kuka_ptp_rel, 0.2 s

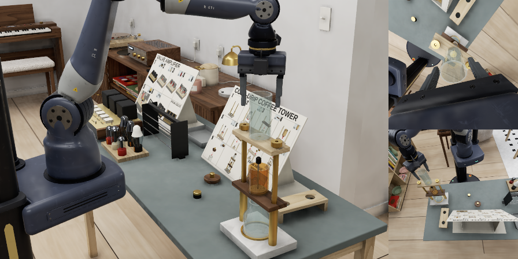R joints 49 32 65 0 83 -85, 384 -374 399, -1 1 -100, 58 -81 -1, 72. Torso joints 573. Base. Camera -497 -1098 762, 63 69 -36, 73 -68 -2

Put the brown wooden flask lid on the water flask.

PTP_REL {A1 0.05, A2 -0.15, A3 -1.08, A4 0.00, A5 1.23, A6 -0.05}
